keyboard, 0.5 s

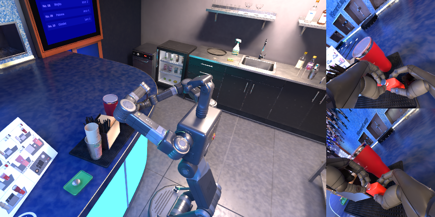R -181 870 1100, -31 20 -93, -93 11 34, 15, tips 17 30 124, 27 59 125, 7 61 125, -10 43 55, -22 42 51. L -187 819 1082, 0 100 0, 100 0 -6, 10, tips 15 -33 124, 24 -61 125, 6 -54 124, -10 -43 57, -22 -42 51. Base. Camera 948, 4 59 81, 100 -7 0

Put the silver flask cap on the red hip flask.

R> x15 L> a3 e37 x10 index 0 1 -1 ring 0 -1 -2
